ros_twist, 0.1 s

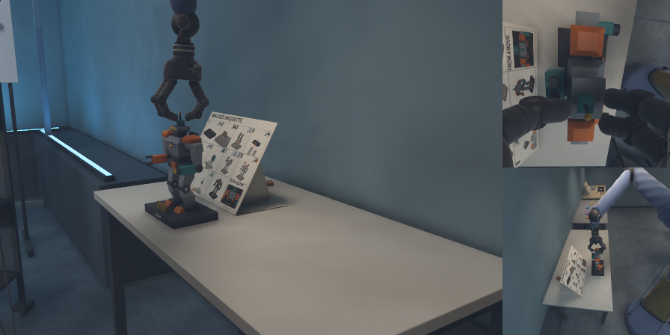R 197 -726 283, -5 8 -100, -67 74 9, 28, tips 0 -26 158, 15 25 160, -15 24 160. Base. Camera -1107 -1105 437, 97 13 -21, 13 -99 0

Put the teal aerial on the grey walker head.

twist: {linear: {x: -0.030, y: 0.000, z: 0.166}, angular: {x: 0.00, y: 0.00, z: 0.00}}
gripper: {position: 0.032}
thumb: {thumb_x: 0.000, thumb_y: -0.036, thumb_z: -0.001}
index: {index_x: 0.000, index_y: 0.032, index_z: 0.000}
middle: {middle_x: 0.000, middle_y: 0.037, middle_z: 0.001}
cmd_vel: {linear: {x: 0.000, y: 0.000}, angular: {z: 0.00}}
